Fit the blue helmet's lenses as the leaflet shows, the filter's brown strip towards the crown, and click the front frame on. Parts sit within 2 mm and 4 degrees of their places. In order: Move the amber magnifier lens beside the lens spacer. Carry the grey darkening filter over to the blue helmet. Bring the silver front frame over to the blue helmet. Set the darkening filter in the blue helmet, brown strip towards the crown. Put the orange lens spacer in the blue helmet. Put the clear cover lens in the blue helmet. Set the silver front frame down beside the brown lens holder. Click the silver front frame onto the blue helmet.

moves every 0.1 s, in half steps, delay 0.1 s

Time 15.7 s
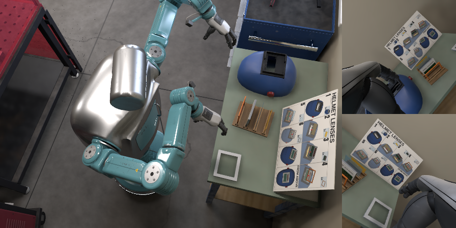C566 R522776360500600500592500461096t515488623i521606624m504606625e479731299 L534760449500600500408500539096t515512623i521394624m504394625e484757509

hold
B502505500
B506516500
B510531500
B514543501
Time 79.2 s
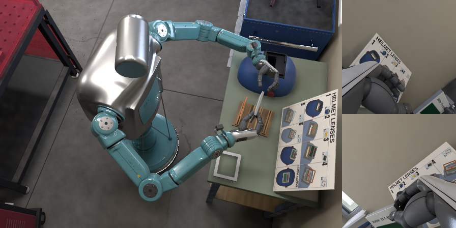C566 R567776371541508591591501459002t515538624i520556625m504556625e465795303 L585790410462491408408500539026t515473625i521433625m504433626e520807502

L484500472500498503500
L481498465e500496500
L481496465498498503500e502496497
L483494464
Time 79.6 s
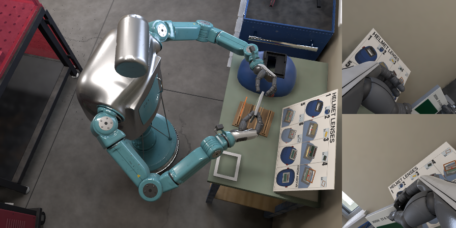C566 R567776371541508591591501459002t515538624i520556625m504556625e465794303 L582789404463490408407499538026t515473625i521433625m504433626e521807501

L483498464
L484498465499500502500
L485498471
L489498479499500502500
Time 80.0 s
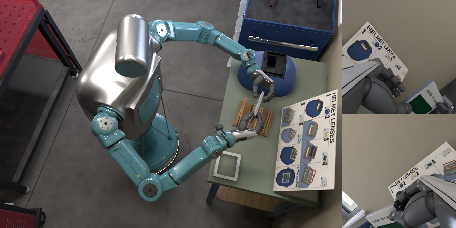C566 R567776371541508591591501459002t515538624i520556625m504556625e465794304 L578789396463488408407498537026t515473625i521433625m504433626e521807499

L493498487
L498500493
hold
hold
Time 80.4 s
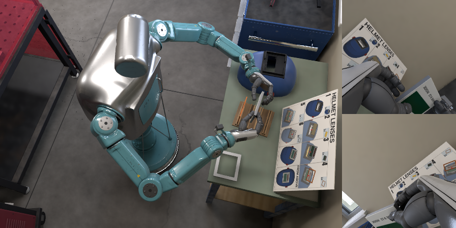C566 R567776371541508591591501459002t515538624i520556625m504556625e465794304 L577789394463488408407498537026t515473625i521433625m504433626e522808498

hold
Lt500494500i500504500m500506500
hold
Li500504500m500506500
Rt504536480 Lt500495500i500504500m500506500
Lt500495500i500504500m500506500
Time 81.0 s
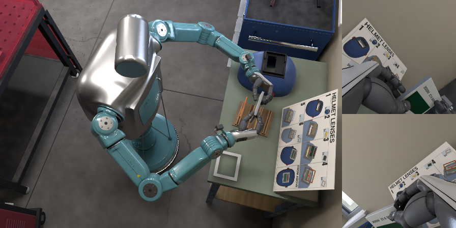C566 R567776371541508591591501459002t515538624i520556625m504556625e465794304 L577789394463488408407498537015t515468625i521437625m504439626e522808498

Lt500495500i500505500m500506499
Lt500495500i500505500m500506499
Lt500500499i500505500m500501499
Lt500500499i500505500
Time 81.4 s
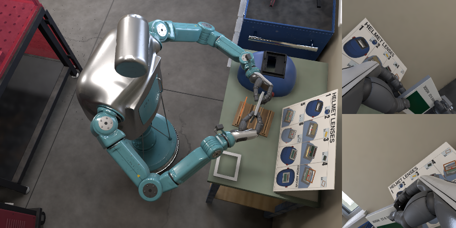C566 R567776371541508591591501459002t515538624i520556625m504556625e465794304 L577789394463488408407498537006t515465625i521443625m504444626e522808498

Li500505500
Lt501482495i499508497m500506498
Lt504467486i499516491m501511495
Lt506458478i498523486m501514493
